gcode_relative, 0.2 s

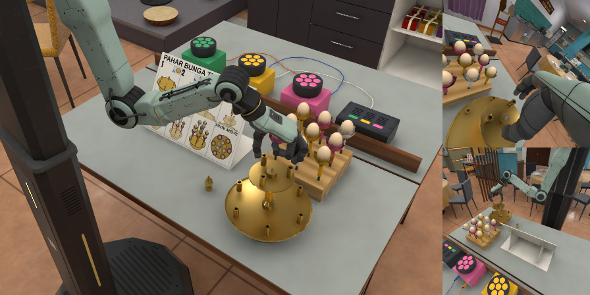R 340 -455 275, 1 1 -100, 64 -77 0, 79, tips 20 7 149, 31 105 150, 8 105 150, -13 48 80. Base. Camera -371 -978 1060, 52 54 -66, 72 -69 0

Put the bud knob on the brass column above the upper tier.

G91 G1 X-5.6 Y26.3 Z-0.3 A-0.4 B0.4 C6.4 S63.0
M100 (thumb) 0.0 3.3 0.0
M100 (index) 0.0 -3.8 0.0
M100 (middle) 0.0 -4.5 0.0
